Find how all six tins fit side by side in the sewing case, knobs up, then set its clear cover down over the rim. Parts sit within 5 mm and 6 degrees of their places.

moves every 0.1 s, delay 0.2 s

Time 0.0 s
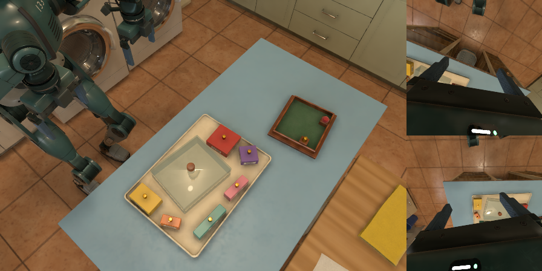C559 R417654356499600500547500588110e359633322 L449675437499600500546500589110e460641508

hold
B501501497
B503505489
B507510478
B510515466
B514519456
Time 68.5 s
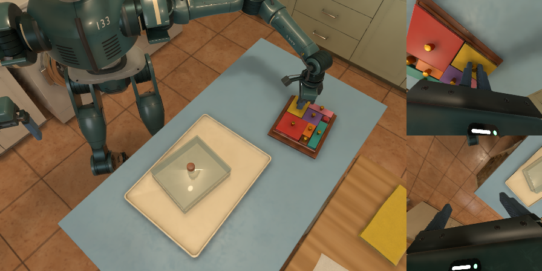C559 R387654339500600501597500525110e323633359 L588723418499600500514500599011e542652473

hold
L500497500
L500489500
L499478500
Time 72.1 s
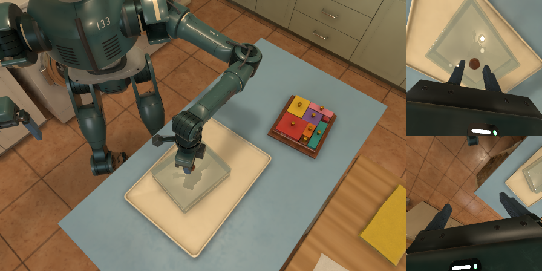C559 R387654339500600501597500525110e323633359 L489710353499600500526500597041e531663414

L501509501
L501514501
L501515500
L500512500
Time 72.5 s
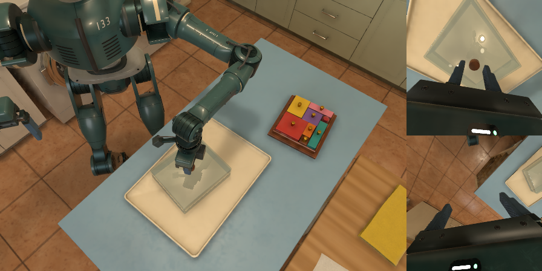C559 R387654339500600501597500525110e323633359 L489712353499600500526500597041e531664415

L500508500
hold
hold
L500500500500500500460
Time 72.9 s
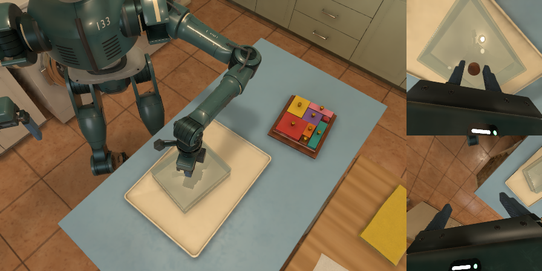C559 R387654339500600501597500525110e323633359 L489717353499600500526500597041e531666415

L500500500500500500460
L500500500500500500460
hold
hold
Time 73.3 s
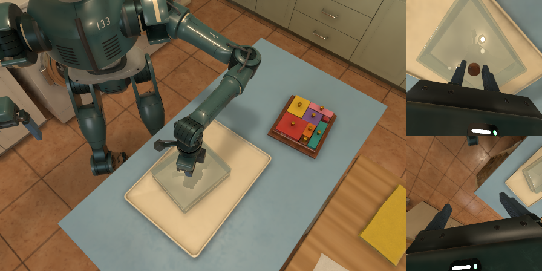C559 R387654339500600501597500525110e323633359 L489718353499600500526500597032e531666415

hold
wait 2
L500491500
L500481501
L504466502
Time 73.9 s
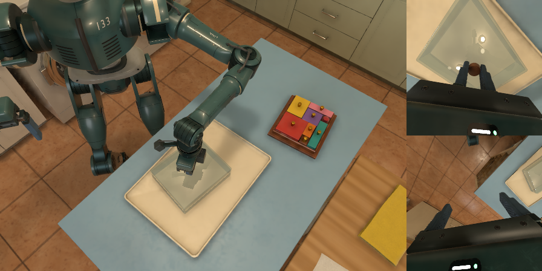C559 R387654339500600501597500525110e323633359 L489717353499600500526500597025e531666415

L511458505
L524459511500499500500
L535468517500497500500
L543478521500496500500e516487532
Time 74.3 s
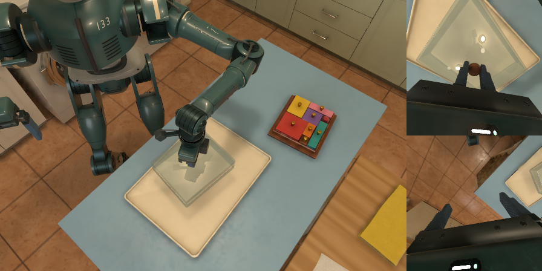C559 R387654339500600501597500525110e323633359 L492703355499600500526500597025e532662416

L546486523500496500500e515489535
L547493524500496500500
L548496524500497500500
L549498524500497499500
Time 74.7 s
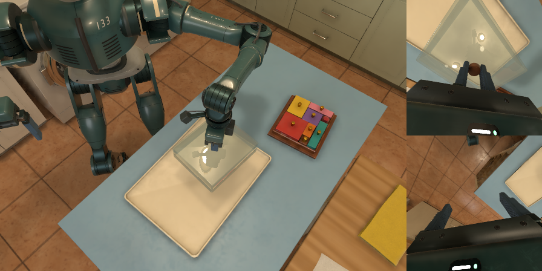C559 R388654339500600501597500525110e323633359 L511695363499600500520500598025e539656429

L548499525501496499500
L548500525501496500500
L548500524500496500500
L548500524500496500500
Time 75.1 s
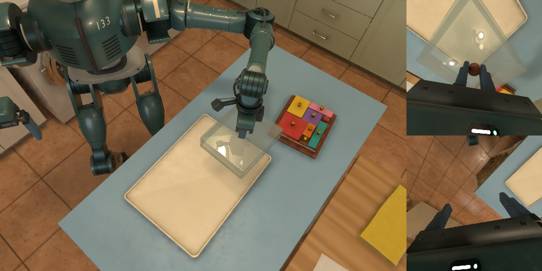C559 R388654339500600501597500525110e323633359 L531695374499600500515500599025e543655444

L548498524500496499500
L548498524500496499500
L547499524500496500500
L547500524500496500500
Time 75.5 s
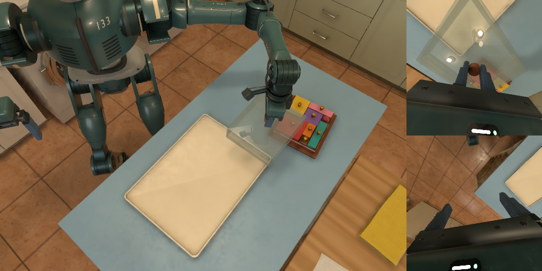C559 R388654339500600501597500525110e323633359 L552694384499600500510500600025e544654455

L547500523500496499500
L548502524500496499500
L547505523500496500500
L542509521500496500500
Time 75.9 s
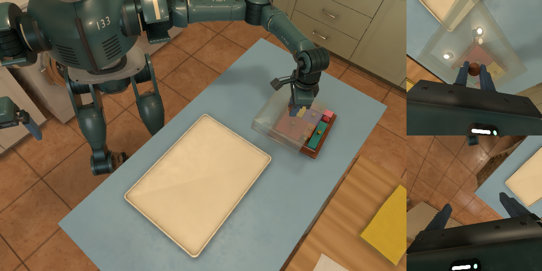C559 R388654339500600501597500525110e323633359 L572695394499600500504500600025e543653461

L535512518500497499500
L523514511
L512513505501499499500
L504510501
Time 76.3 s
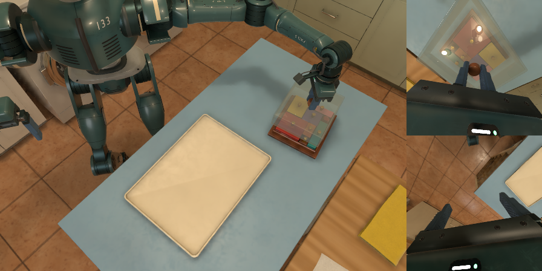C559 R388654339500600501597500525110e323633359 L589699402499600500499500600025e544654460

L501506500
hold
L499500499
hold
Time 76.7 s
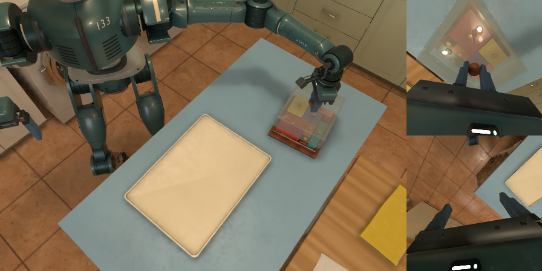C559 R388654339500600501597500525110e323633359 L591703403500600501499499600025e544654459

L500500500
hold
hold
hold
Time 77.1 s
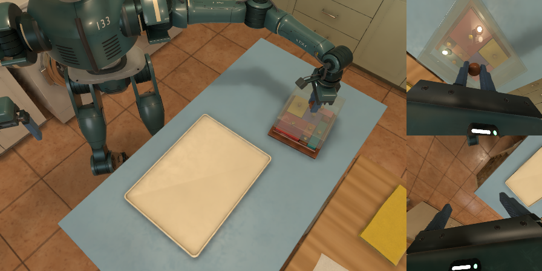C559 R388654339500600501597500525110e323633359 L591704403500600501499499600025e544655459

L499501500
L500503500
L500504501
L500505501
L500505500
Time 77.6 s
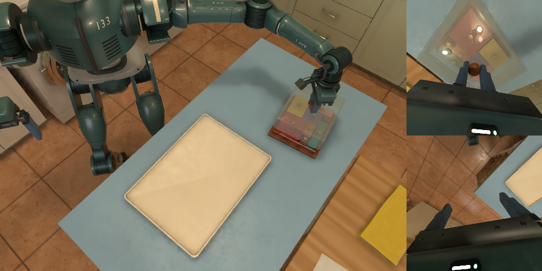C559 R388654339500600501597500525110e323633359 L591705403500600500499500600025e544655459

L500505500
L500504500
L500504501
L500505500
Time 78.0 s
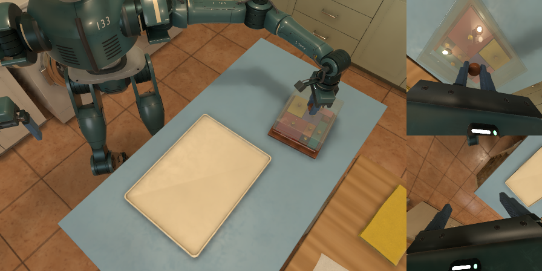C559 R388654339500600501597500525110e323633359 L591707403500600501499499600025e544655459

L499505500
L499505500
L500504500
L500504500
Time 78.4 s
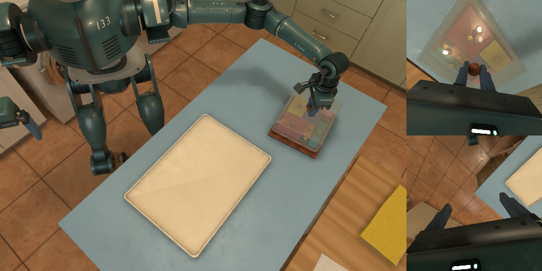C559 R388654339500600501597500525110e323633359 L591710403500600501499499600025e544655459

L500505500
L500505500
L500505500
L500504500
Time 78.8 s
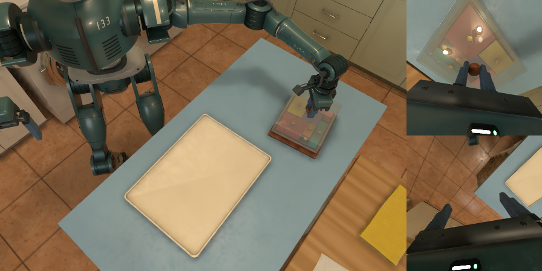C559 R388654339500600501597500525110e323633359 L591712403500600501499499600025e543656459

L500504500
L500505500
L499505500
L499503500
